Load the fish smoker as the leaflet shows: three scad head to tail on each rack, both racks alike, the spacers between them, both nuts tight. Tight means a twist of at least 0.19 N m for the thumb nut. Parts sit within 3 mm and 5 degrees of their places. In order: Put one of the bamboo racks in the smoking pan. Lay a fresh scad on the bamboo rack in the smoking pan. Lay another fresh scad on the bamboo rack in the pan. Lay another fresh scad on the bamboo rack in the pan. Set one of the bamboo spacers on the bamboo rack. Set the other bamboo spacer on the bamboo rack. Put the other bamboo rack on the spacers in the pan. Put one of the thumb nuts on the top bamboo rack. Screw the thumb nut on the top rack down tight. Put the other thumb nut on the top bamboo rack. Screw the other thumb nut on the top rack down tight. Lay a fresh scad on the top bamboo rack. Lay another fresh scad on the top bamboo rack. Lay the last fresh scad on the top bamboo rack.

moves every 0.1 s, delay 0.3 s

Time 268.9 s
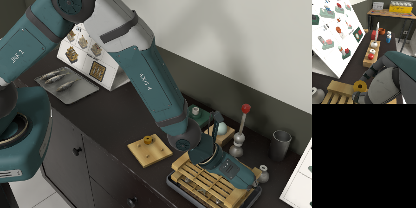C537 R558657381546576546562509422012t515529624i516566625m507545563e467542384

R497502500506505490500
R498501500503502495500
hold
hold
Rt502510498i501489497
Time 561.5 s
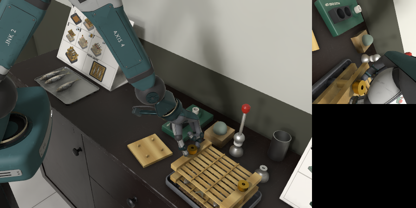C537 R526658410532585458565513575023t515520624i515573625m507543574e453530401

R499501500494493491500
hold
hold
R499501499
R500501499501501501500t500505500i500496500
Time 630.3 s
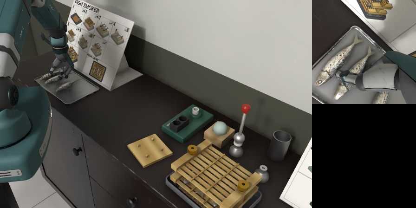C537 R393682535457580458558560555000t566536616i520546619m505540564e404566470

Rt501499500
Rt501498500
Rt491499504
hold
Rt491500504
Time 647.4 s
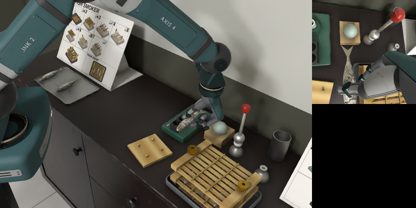C537 R529648419440580500580560500006t546522625i521546620m505540564e465540402

R505504470500502500500
R504506473500502500500
R504511477
R503516481500501500500
R502521488
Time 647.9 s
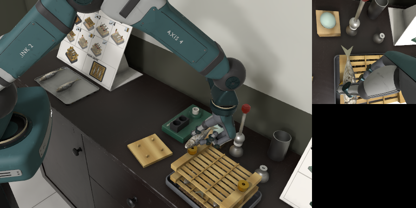C537 R533650402440580503580561496006t546522625i521546620m505540564e468542394

R501522495
R500515499
hold
R499500500
hold
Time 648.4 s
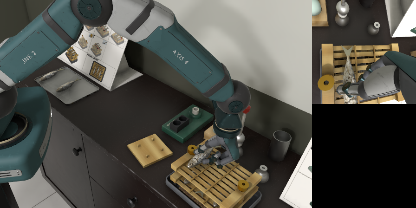C537 R534660395439579503579561495006t546522625i521546620m505540564e473547391

R500500500
R500502500
R500503500500501500500
R500504500
R500504500
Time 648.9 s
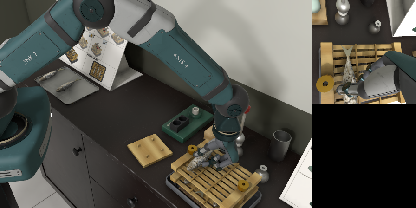C537 R534660395440580503579561495006t546522625i521546620m505540564e473547391

R500504500
R500504500
R500504500
R499504500
hold
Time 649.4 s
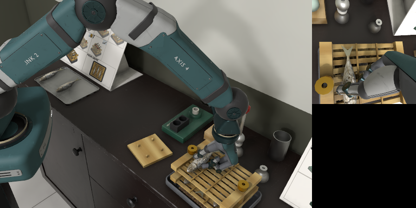C537 R534662395440580504579561495006t546522625i521546620m505540564e473548391

hold
R499502500
hold
hold
R499501500500498500500
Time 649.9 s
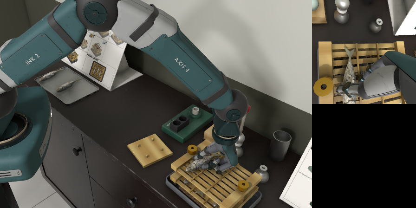C537 R534663395440580504580560495005t546522625i521543619m505540564e474548391

R499501501500496500500
R499501502500496500500
R500501502500496500500
R500500502500497500500
hold
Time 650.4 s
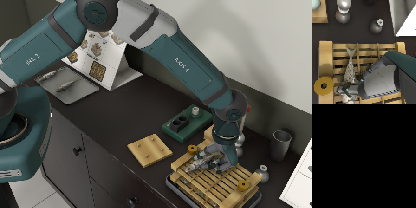C537 R534663395440580502580560498004t545522625i521542618m505540564e474548392

hold
R500501500
hold
R500501500500498500500
R501501500500497500500
R501500500500497500500
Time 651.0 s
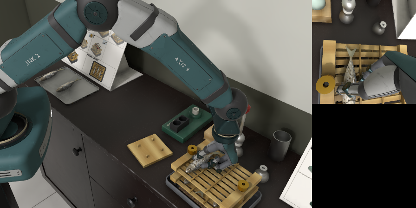C537 R534663396440580500580560500004t545522625i521543619m505540564e474549392

R501500499500497500500
hold
hold
hold
Rt505496498
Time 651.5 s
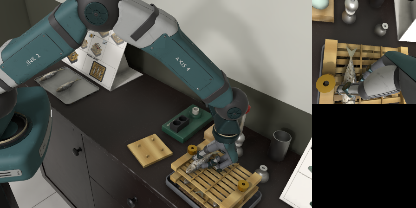C537 R535663396440580497580560504004t545522625i521543619m505540564e474549392

Rt507495498
Rt508495497
Rt506493497
Rt499496499
Rt496495500
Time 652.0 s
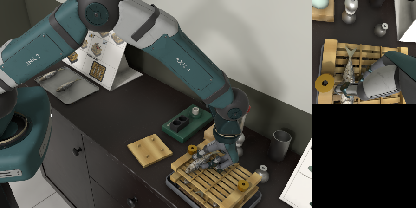C537 R535663395440580497580560504008t551518623i521542618m505540564e474549392

Rt494495501
Rt495496500
Rt497499500
Rt498501500
Rt499502500
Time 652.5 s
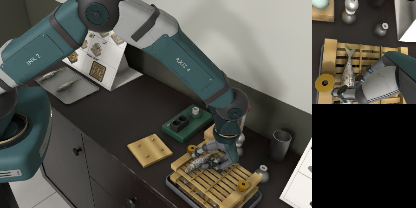C537 R535663395440580497580560504015t548511622i521542618m505540564e474549392

Rt499502500
Rt499503499
R500497500
R501494500
R501490499
R501487500
R499481502500496500500
R497476505500492500500
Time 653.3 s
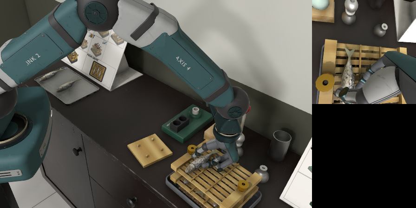C537 R535662395440580497580560504012t545515621i521542618m505540564e473548392

R495478512500489500500
R493482520500486501500
R493488527500484501500
R492494531500483500500
R491496532500482500500
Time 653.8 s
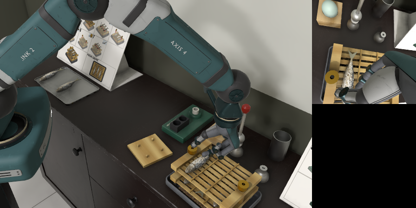C537 R533651399441580489579560515012t545515621i521542618m505540564e468542395

R490496533500482500500
R490497535500482500500
R489498536500481500500
R488498536500481500500
R487498536500480500500
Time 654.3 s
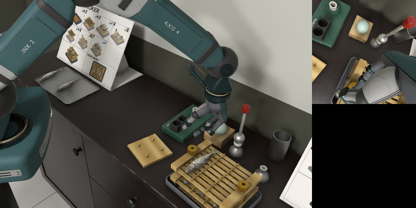C537 R529647416448580470569560540012t545515621i521542618m505540564e465539404

R484499535500480501500
R481501534500480501500
R477501533500480500500
R475500532500480500500
R475500532500480500500
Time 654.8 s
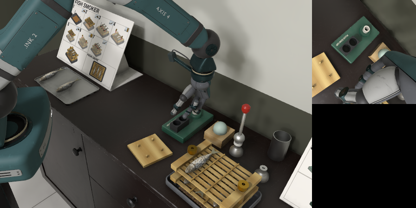C537 R521647435463580452549560563012t545515621i521542618m505540564e460538414

R475501533500479500500
R475501533500479500500
R475501533500479500500
R474501534500479500500
R473501533500479500500
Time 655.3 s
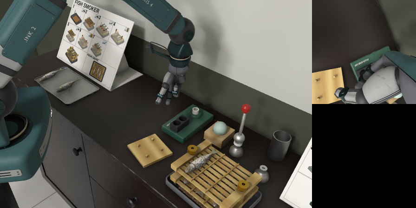C537 R508647452485580442520560577012t545515621i521542618m505540564e453536422

R472501532500478500500
R470501531500478500500
R469502529500477500500
R467503526500476500500
R466504523500476500500
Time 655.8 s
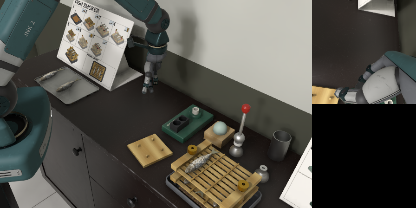C537 R494648471510580441487560579012t545515621i521542618m505540564e445535431

R465504522500476500500
R465504522500476500500
R465504521500476500500
R464503521500476500500
R464502522500476500500
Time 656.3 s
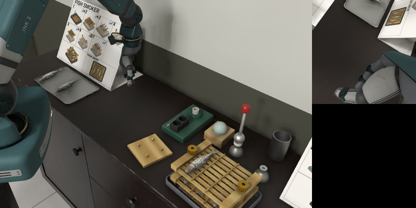C537 R476650485536580451453560565012t545515621i521542618m505540564e435534437

R465503522500476500500
R466505521500476500500
R466506519500476500500
R466507517500477500500
R465507516500477500500
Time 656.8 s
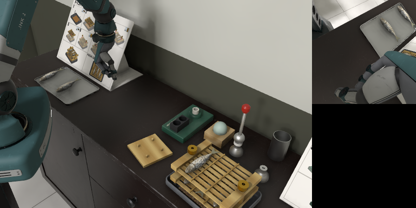C537 R457652498554580473429560536012t545515621i521542618m505540564e425535443

R466507514500477500500
R467507513500477500500
R467508513500477500500
R467508513500478500500
R468508512501478500500
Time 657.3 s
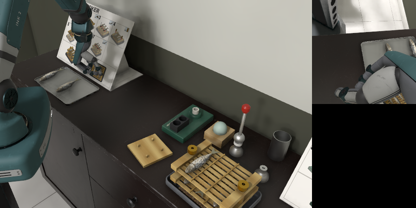C537 R438655507560580499420560501012t545515621i521542618m505540564e416537448

R469508512501478500500
R469509512500479500500
R470510513500481500500
R473511513500483500500
R476514512500485500500
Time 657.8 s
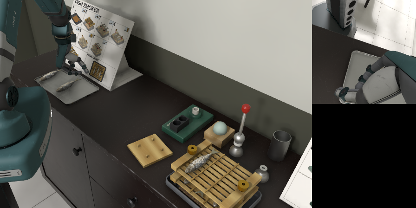C537 R420660515555580524427560468012t545515621i521542618m505540564e408540452

R478516513500487500500
R478517512500488500500
R478517510501489500500
R481516510501490500500
R484514509500491500500
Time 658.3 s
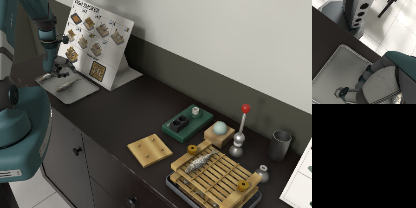C537 R406668523546580539439560448012t545515621i521542618m505540564e401547458

R490508506500495500500
hold
hold
hold
Rt502511500
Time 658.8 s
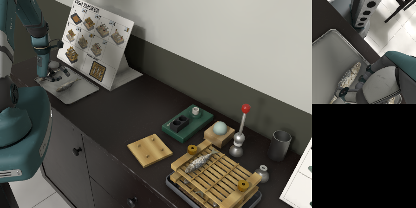C537 R397674528540580545447560440012t545515621i521542618m505540564e397553462

Rt507510500
Rt507510500
Rt505513499
Rt504514498
Rt505511497
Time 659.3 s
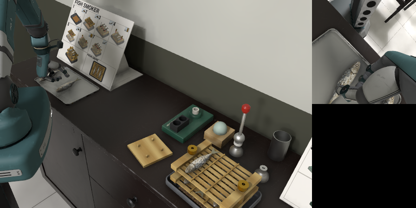C537 R397674528540580545447560440004t549523621i521542618m505540564e397552462

Rt505506497
Rt505502498
Rt503501499
hold
hold
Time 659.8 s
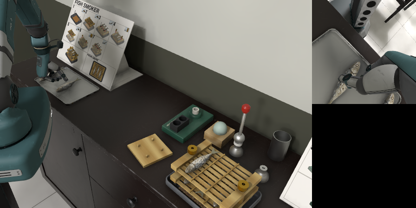C537 R397674528540580545447560440000t557537618i521542618m505540564e397552462

R499504500500499500500t500501499
R498507501
R498509501
R498510501t500501500
R499511500500499500500t500501500
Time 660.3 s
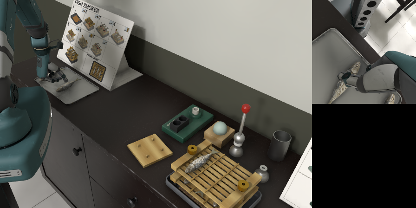C537 R397676528539580546448560439000t559538617i521542618m505540564e397554463

R500511499
R500509499
R500508500t500499500
R500505500t501498500
Rt501499500
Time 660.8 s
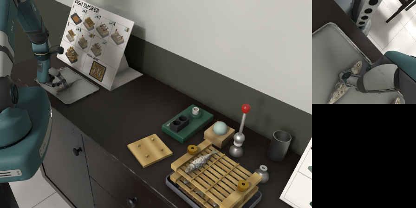C537 R396682528539580546448560439000t559539617i521542618m505540564e396557465

R500500499t501497500
Rt500499500
Rt501500500
Rt491503503
hold
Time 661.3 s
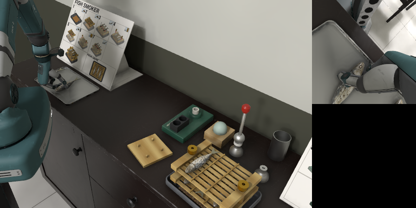C537 R396683528539580546448560439000t560537617i521542618m505540564e396558465

Rt491501503
Rt491499503
Rt491498504
Rt491496503
Rt491496503
Rt491496503
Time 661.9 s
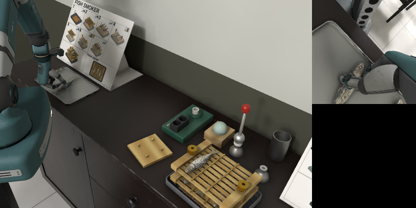C537 R396683528539580546448560439000t555536620i520541618m505540564e396558465

Rt492500503
hold
hold
hold
hold
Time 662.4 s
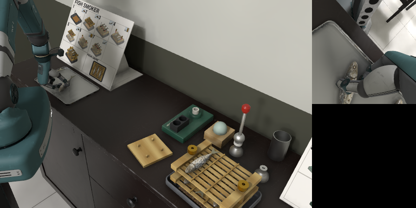C537 R396683528539580546448560439000t553527622i521542619m505540564e396558465

R500498500
R501495500
R501494500501501500500
R500493500t497503501
R500493500500502500500t498501500
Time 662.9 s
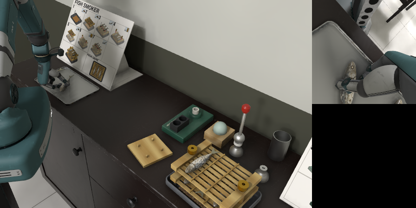C537 R396682528539580546448560439000t551527623i521543619m505540564e396557465

R500493500500503500500
R501493501500503500500
R501494501500502500500
hold
hold
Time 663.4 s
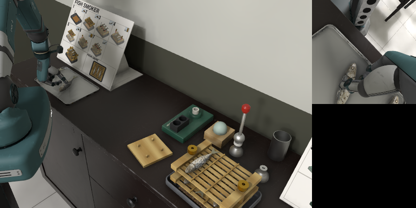C537 R396679528541580545446560441000t547530623i521542619m505540564e396555464

hold
R500500499500496500500
R499499499500491500500
R499499500500489500500
R500500500500488500500
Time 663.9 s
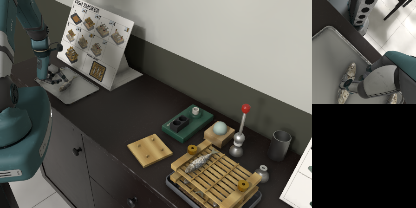C537 R397677528540580545447560441000t547530623i521542619m505540564e396555463

R500500499500487500500
R500500499500488500500
R500499500500489500500
R500499500500490500500
R500500500500494500500
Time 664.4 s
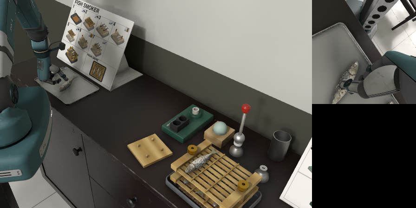C537 R396677528529580553462560430000t547530623i521542619m505540564e397553463

hold
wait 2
Rt506508497
hold
Rt506507497
Rt505503498
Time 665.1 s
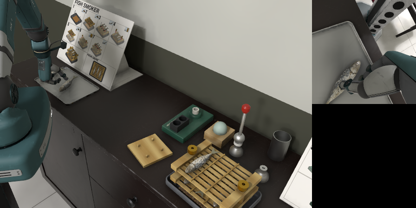C537 R396677529523580556469560427000t547530623i521542619m505540564e397553462

Rt505501498
Rt505501498
Rt505501498
Rt505500498
hold
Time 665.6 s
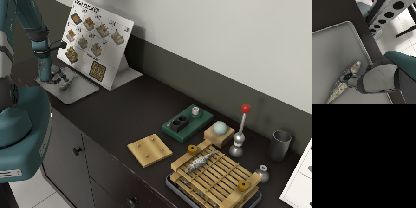C537 R396677529524580556469560427000t556538619i521542619m505540564e397553462

hold
R500502500
R500505500t500499500
R500506500
R500506500t501499500
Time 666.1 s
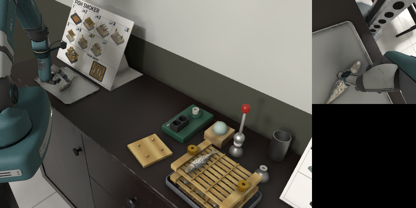C537 R396677529524580556469560427000t562538617i521542619m505540564e397553463

R500506499t500499500
R499506499
R499506500t500499500
R500506500t501500500
R500506500
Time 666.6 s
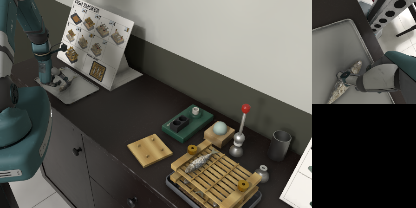C537 R396681528524580556469560427000t562537617i521542619m505540564e397556464

R500505500t501500500
Rt501499500
hold
Rt501498500
hold
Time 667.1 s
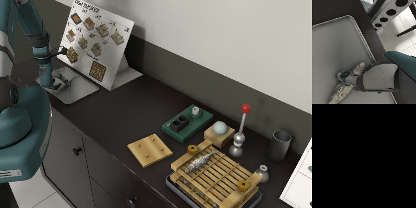C537 R395684529524580556469560427000t563536617i521542618m505540564e396557465

Rt491501504
hold
Rt490501504
Rt491497503
Rt491494504
Rt493494503
Rt496496502
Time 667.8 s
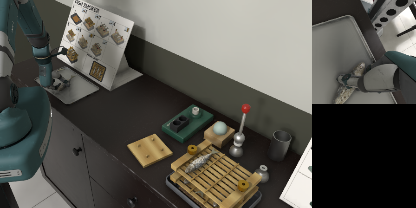C537 R395684528524580556469560427000t556533621i521542618m505540564e396557465

Rt497498501
Rt499503500
hold
hold
R501498500
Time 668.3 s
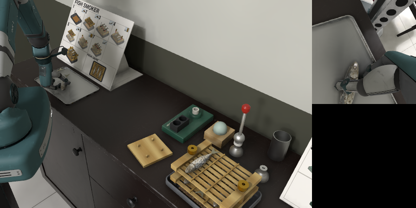C537 R395684528524580556469560427002t553524623i521542618m505540564e396557465

R501495500
R500493500500501500500t494513499
R499492500500502500500t493514499
R499492500500503500500t493514499
R500493500500503500500t493514498
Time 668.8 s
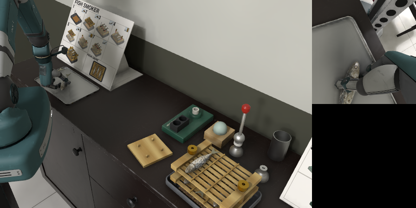C537 R396682528524580555468560427000t554528622i521543619m505540564e396556464

R501494500500503500500t493514498
R501494500500503500500t494513497
R500496500500502500500
hold
Rt499497501
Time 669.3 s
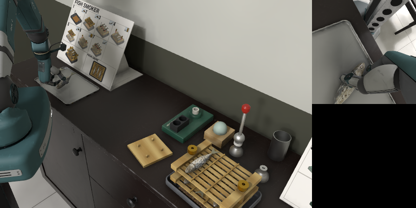C537 R396678529527580554464560429000t554542619i521544619m505540564e397554463

Rt500495502
R500500501t499495502
R499500503t498498501
R497500505500501500500
R496500505
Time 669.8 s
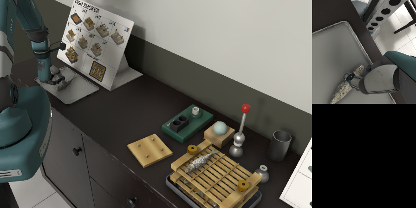C537 R396678529527580554464560429000t549544619i521542619m505540564e397554463

R497500505500501500500
hold
hold
hold
Rt505494501i500505503
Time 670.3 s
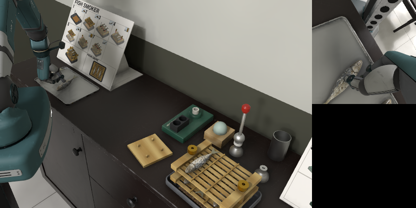C537 R394678531528580553463560430000t547543619i521542619m505540564e396556464

hold
Rt505495500i500504502
Rt505498499
Rt505500498
Rt505500498
Rt505500498
Rt505500498
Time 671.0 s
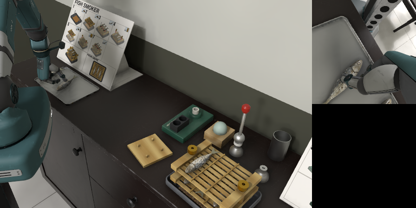C537 R394678531528580553463560430000t554538620i521547621m505540564e396556464

Rt505500498
Rt504501498
hold
hold
R500503500
